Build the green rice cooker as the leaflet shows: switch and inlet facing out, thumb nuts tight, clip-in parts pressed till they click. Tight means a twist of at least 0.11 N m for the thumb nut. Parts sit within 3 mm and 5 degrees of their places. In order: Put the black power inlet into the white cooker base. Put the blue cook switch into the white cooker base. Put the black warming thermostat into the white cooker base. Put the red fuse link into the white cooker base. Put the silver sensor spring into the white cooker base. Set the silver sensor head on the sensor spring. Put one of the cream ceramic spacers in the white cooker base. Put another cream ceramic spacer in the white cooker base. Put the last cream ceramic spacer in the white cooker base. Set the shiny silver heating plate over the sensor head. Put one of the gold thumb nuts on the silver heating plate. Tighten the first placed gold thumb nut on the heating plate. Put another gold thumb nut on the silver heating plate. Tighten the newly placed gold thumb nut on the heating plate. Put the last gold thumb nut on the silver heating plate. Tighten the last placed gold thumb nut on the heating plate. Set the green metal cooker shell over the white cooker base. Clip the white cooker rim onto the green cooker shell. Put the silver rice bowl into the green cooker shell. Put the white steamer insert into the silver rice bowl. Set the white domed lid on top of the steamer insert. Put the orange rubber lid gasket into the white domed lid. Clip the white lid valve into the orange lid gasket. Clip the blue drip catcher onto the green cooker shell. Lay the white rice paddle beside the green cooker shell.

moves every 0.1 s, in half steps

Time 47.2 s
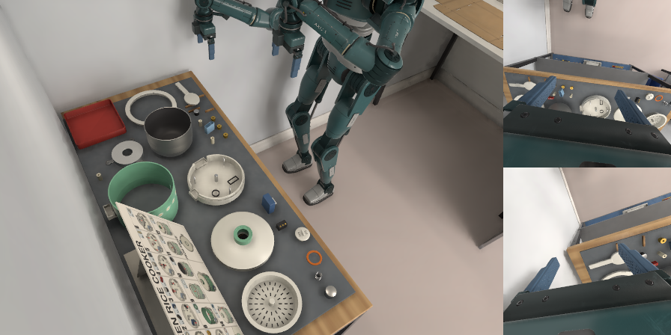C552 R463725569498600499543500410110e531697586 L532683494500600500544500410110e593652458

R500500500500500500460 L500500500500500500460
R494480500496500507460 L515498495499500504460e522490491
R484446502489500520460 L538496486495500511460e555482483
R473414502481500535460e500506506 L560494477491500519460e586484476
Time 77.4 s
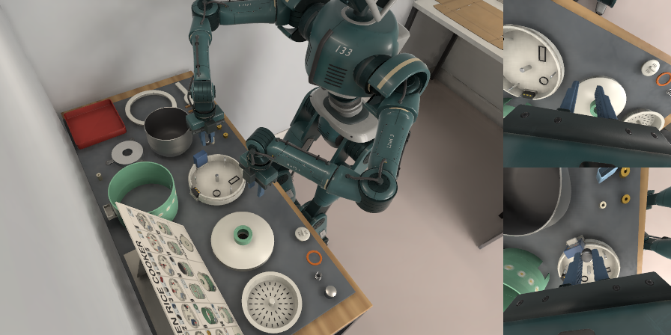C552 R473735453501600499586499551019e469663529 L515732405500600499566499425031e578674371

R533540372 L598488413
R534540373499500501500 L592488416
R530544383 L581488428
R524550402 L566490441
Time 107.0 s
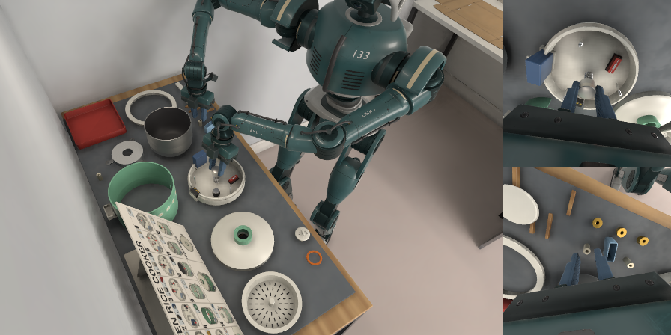C552 R461751500499600498590500457028e471665568 L480745433487598484576499435029e558683417

L501508496
hold
hold
L500500500
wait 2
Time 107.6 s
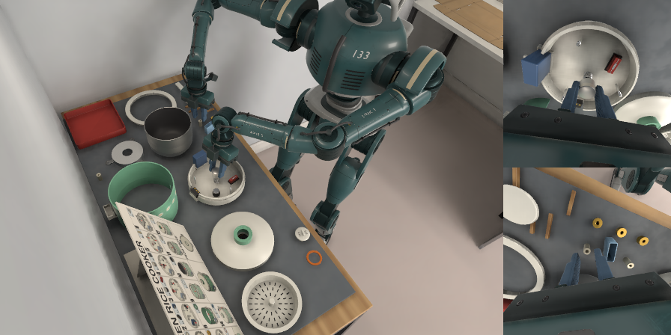C552 R461751500499600498590500457028e471665568 L481746432487598484576499435029e558684416

L500508500
L499514501
L499510501
hold
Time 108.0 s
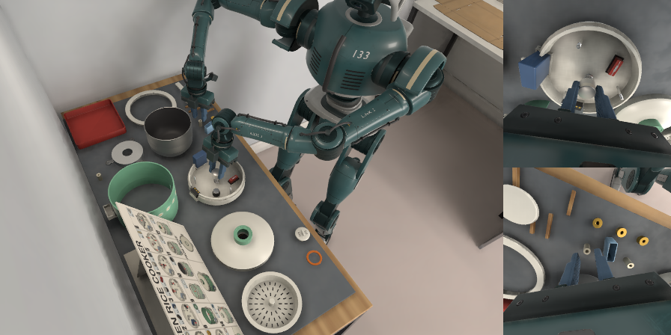C552 R461751500499600498590500457028e471665568 L480748432487598484576499435029e558685417

hold
hold
hold
L501500499
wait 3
R500510500 L500508500
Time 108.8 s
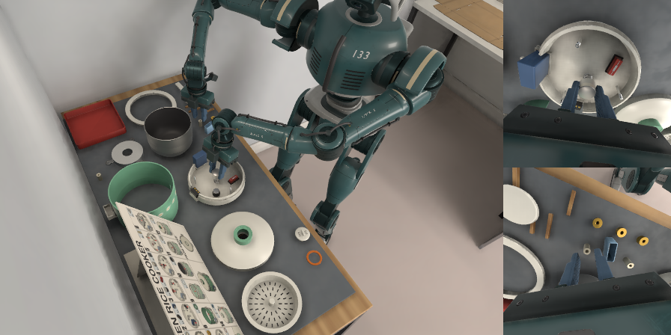C552 R461751500499600498590500457028e471665568 L481748432487598484576499435029e558685417

R501520501501500501500 L501514499
R501526501 L501512499
R501524501
R500522500
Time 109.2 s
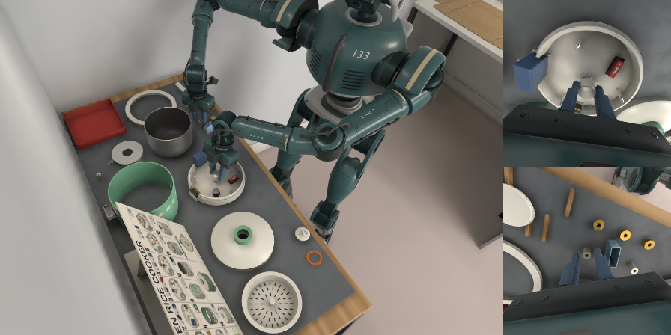C552 R461756500499600499590501456028e470666566 L481750432487598484576499435029e558686417

R500520500
hold
R500504500
hold
hold
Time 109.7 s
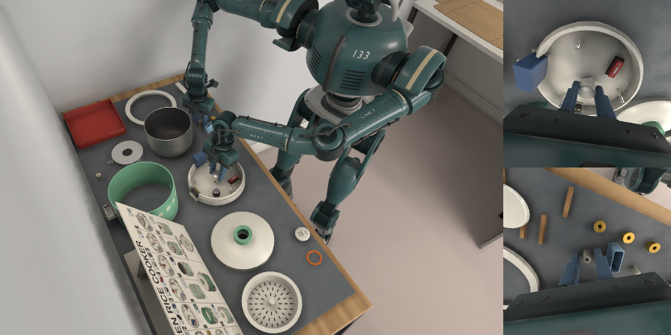C552 R461758500499600499590501457028e469667565 L481750432487598484576500435029e558686417

R500500500500500500472 L501502499500500500515
L501502499500500500511
hold
hold
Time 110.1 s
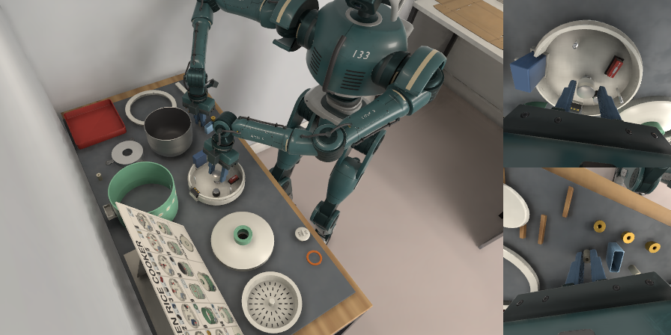C552 R461758500499600499590501457013e469667565 L481750432487598484576500435040e559686417

hold
L499498501
R500488500 L500488500
R501468499 L500466500
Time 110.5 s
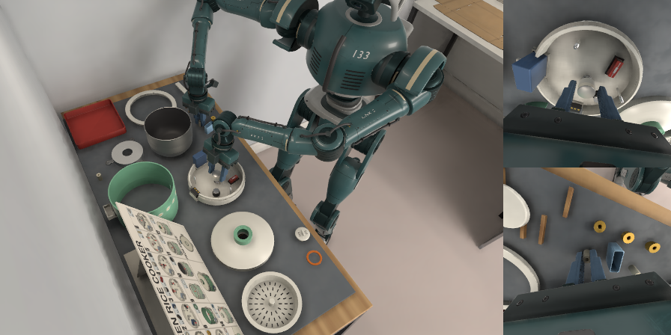C552 R461758500499600499590501457013e469667566 L481750432487598484576499435040e559685417

R507448487 L517456491501500499500
R517436470 L542458476503500497500e529482445
R531438441 L571470457504498496500e555488420
R544454412 L593478445507500496500e575494408
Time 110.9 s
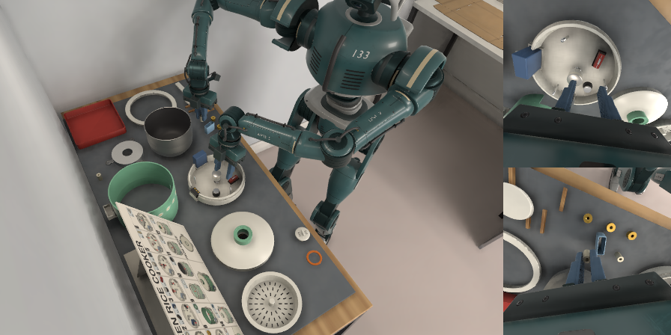C552 R465746494498600498590501456013e468665565 L489741427488598485576499435040e564682407

R553470396 L604484439507500496500e588500409
R554478389e461506390 L608486437505500494500e592498419
R556482391499500499500e469504384 L608484440507500493500e597494429
R557484392e479506379 L608480440507500493500
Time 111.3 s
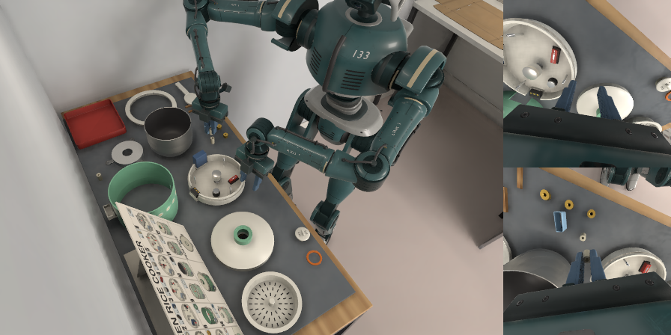C552 R476740471499600499590501457013e460667543 L510738415491599490576500435040e583681389

R553490399e488508390 L607480438507500493500
R548498414 L605482437507500493500
R535512437 L607484436507500493500
R521526463 L608482437507500493500
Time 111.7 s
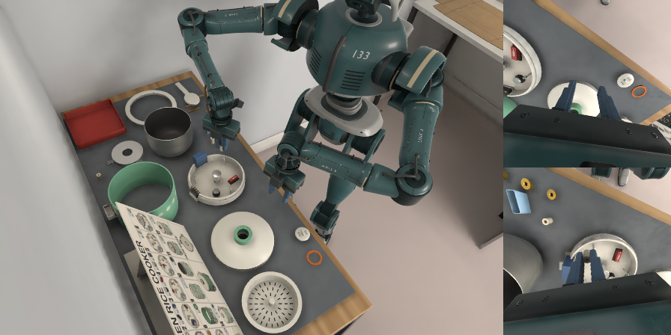C552 R485740453499600499590500457013e459669522 L532734401495600494576500435040e605679379

R508526483 L607482438507500493500
R503514494 L600484443505500494500
L588488450505500494500e592478496
L571490459504500496500
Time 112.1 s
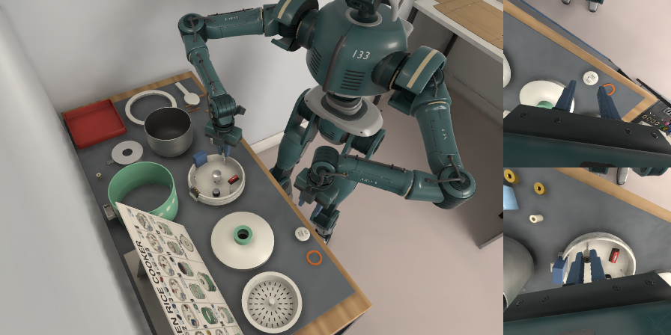C552 R486743451499600498590500457013e459671519 L553730389499600498576500435040e627676376

L547492473503500497500
L522496488
hold
hold
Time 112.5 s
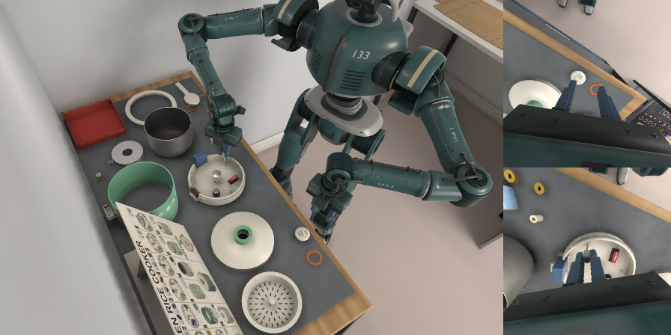C552 R486743451499600498590500457013e459671519 L559729386500600500576500435040e634674376

hold
hold
R500504500
R500508497
R500514497
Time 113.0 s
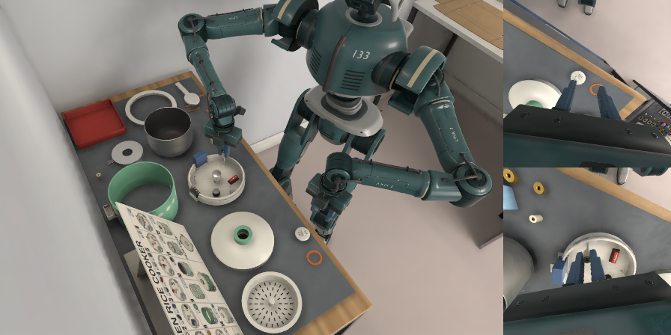C552 R486744451499600498590500457013e459671519 L559729386500600499576500435040e633674376

R499516499
R500512500
hold
R500502500
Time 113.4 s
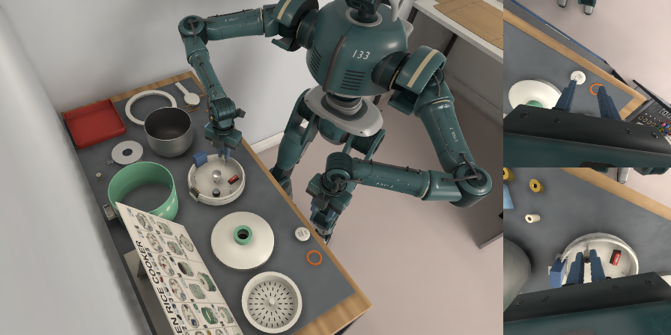C552 R486746451499600498590500457013e460672519 L559729386500600499576500435040e633674376

hold
R500502500
R500514500
R500528500
R500534500
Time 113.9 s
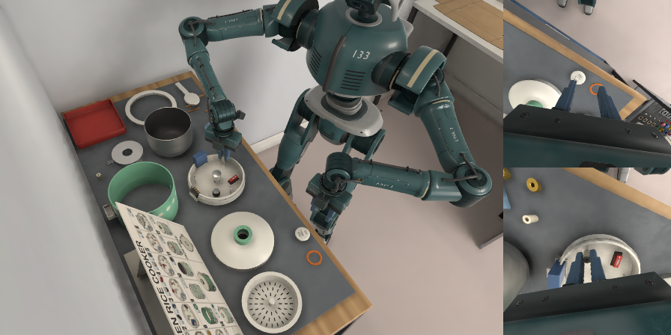C552 R486749451499600498590500457013e460674518 L559729386500600499576500435040e633674376

R500532500
R500526500
R500520500
hold
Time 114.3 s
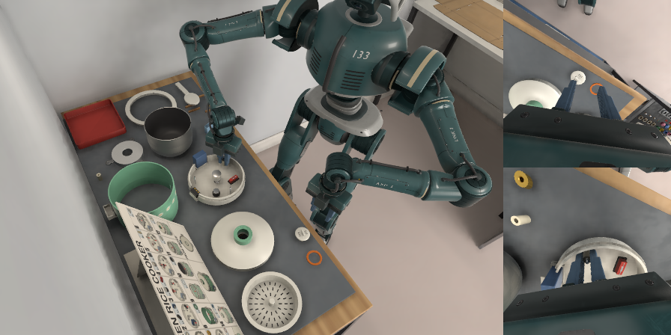C552 R486755451499600498590500457013e460676518 L559729386500600499576500435040e633674376

R500504500
hold
hold
R500500500500500500515
R500500500500500500506
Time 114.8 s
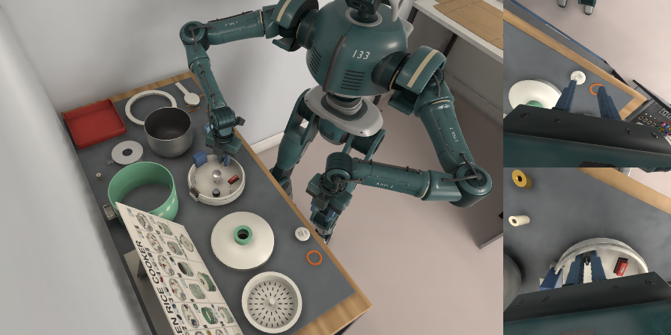C552 R486755451499600498590500457018e460677517 L559729386500600499576500435040e633674376

hold
hold
hold
hold
R500490500
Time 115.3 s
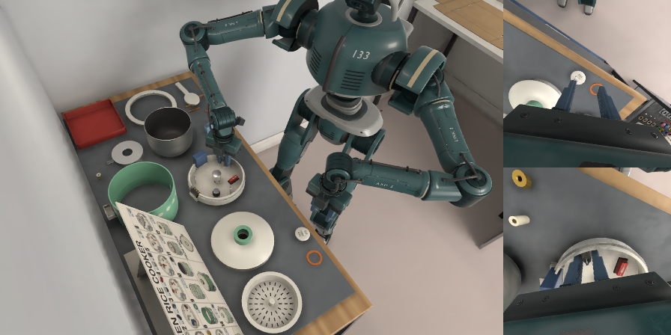C552 R486755451499600498590500457019e460677517 L559729386500600499576500435040e633674376

R500470500e496478502
R497452503500496500500e495474509
R495444509500488500500e493468516
R491454522500474500500e494472527
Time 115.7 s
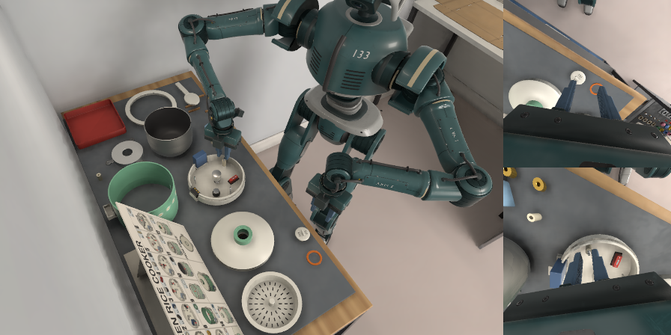C552 R486745452499600498592500462019e459672519 L559729386500600499576500435040e633674376

R486474533500458500500e496482537
R483492542500446500500
R479500546500438500500
R478504547501434501500
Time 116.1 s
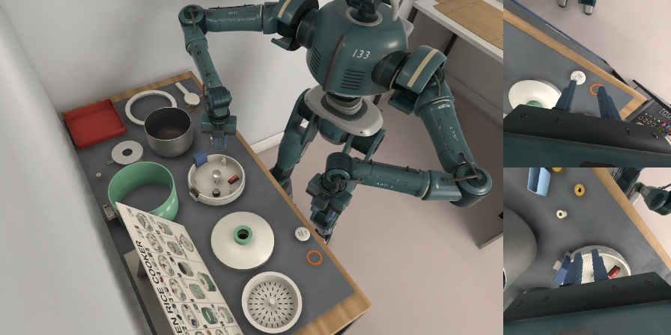C552 R482744461500600498600500501019e459669529 L559729386500600499576500435040e633674376

R478504547501434501500
R479504549500434500500
R479504549500434500500
R479508549500436500500
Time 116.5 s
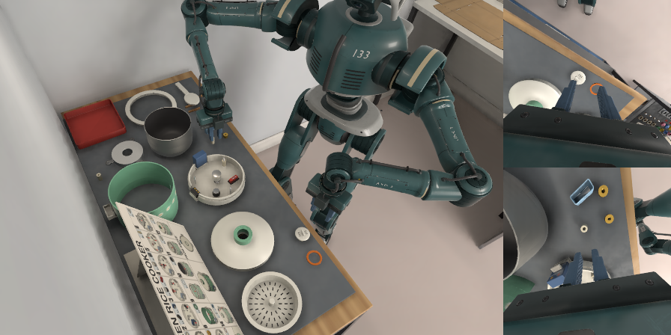C552 R477744471500600498588501547019e460668540 L559729386500600499576500435040e633674376

R480512545500438500500
R483520539501448501500
R487532529501460501500
R492530517500474500500e502498507
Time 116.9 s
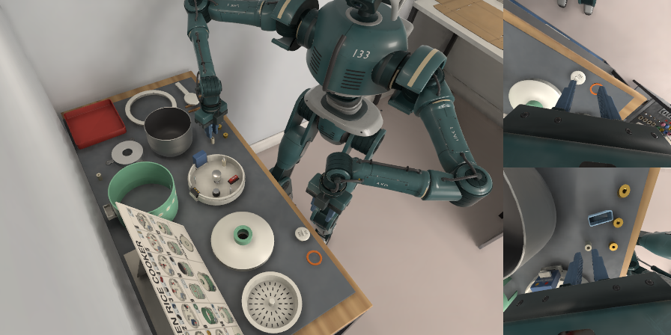C552 R474750478501600498567501574019e462668547 L559729386500600499576500435040e633674376

R497516509e500494500
R499502501e500498500
hold
hold
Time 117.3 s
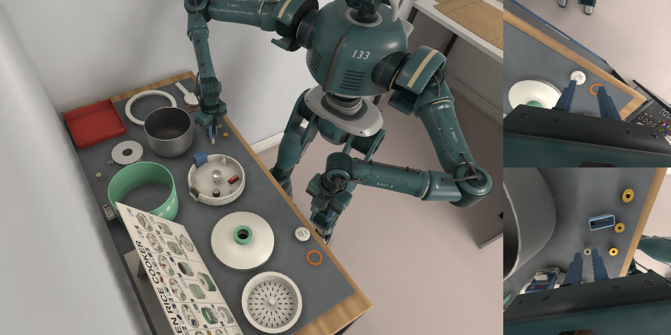C552 R474751479501600498566501576019e462667548 L559729386500600499576500435040e633674376

R500512500500500500510
R501524501
R501528501501500499500
R500522500
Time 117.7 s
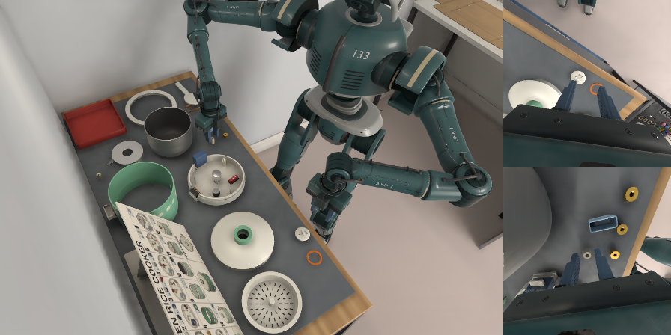C552 R474755479502600499565500576029e461669547 L559729386500600499576500435040e633674376

R500520500
R500520500
R500514500
hold
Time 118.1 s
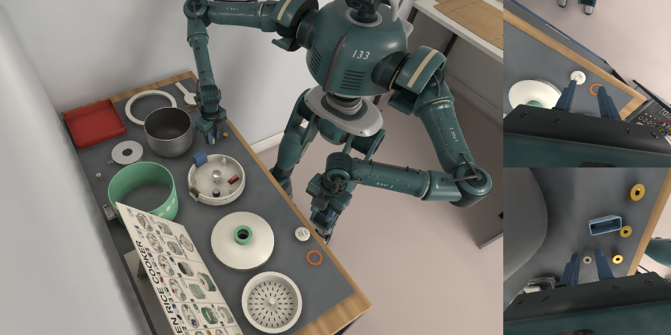C552 R474758479502600499566500576029e461670545 L559729386500600499576500435040e633674376

R500500500
hold
R500500500500500500472
hold
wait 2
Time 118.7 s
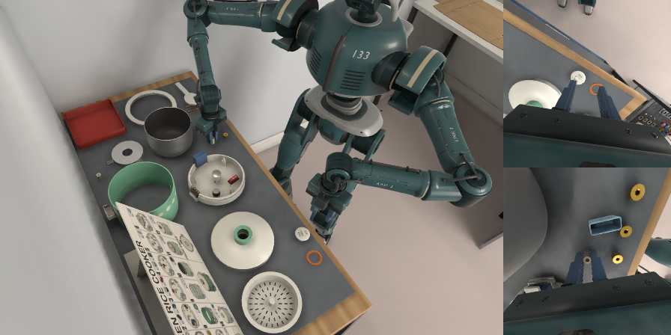C552 R474758479502600499566500576013e461670545 L559729386500600499576500435040e633674376

hold
hold
R500496500
R501478496
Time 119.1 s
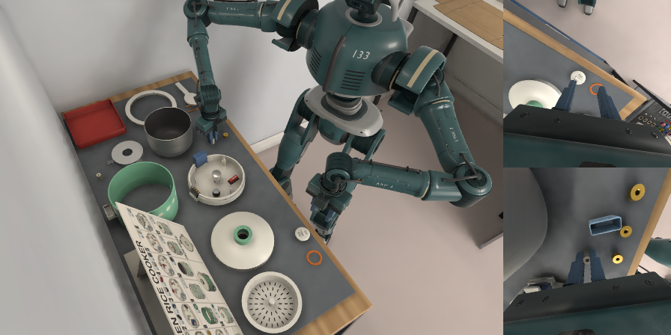C552 R474758479502600499565500576012e461670545 L559729386500600499576500435040e633674376

R504458487
R513442463
R521440437
R528440409
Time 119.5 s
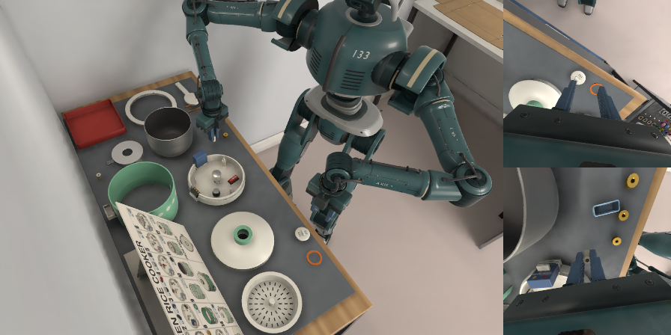C552 R477748472502600499565500576012e460668541 L559729386500600499576499435040e633674376

R533448391e489486391
R540462381e499490373
R541476377e510498369
R541486374e521506372
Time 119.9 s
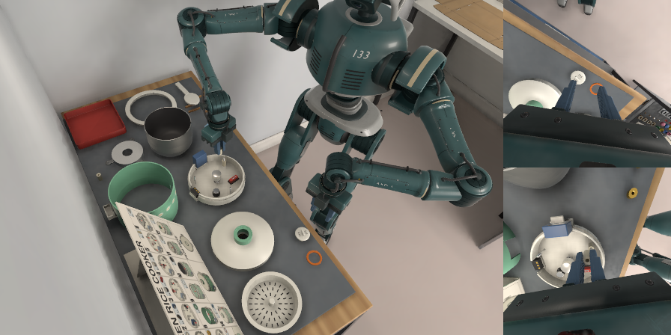C552 R484739448502600499566499576012e459666516 L559729386500600499576499435040e633674376

R538492377e530506380
R536500388e536508394
R531508406e537512414
R519522439e528512444
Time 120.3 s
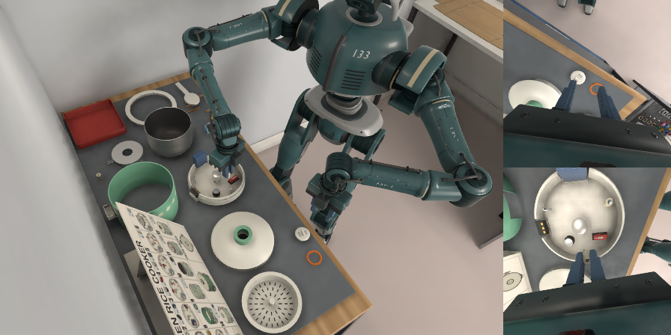C552 R491739424502600499566499576012e466668493 L559729386500600499576499435040e633674376

R510534469499500501500
R502526489
hold
hold
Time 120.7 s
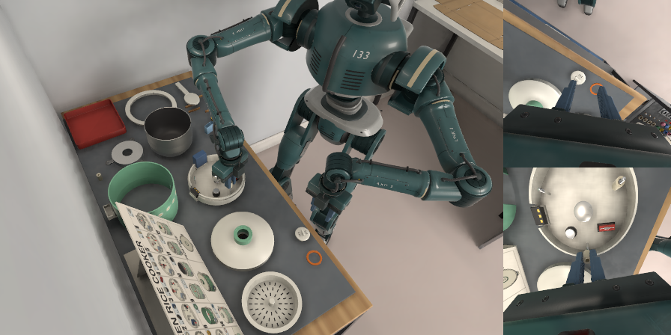C552 R493743420501600499566500576012e469670489 L559729386500600499576500435040e633674376

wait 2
R499504501
R500508503
R500514503
R499516501
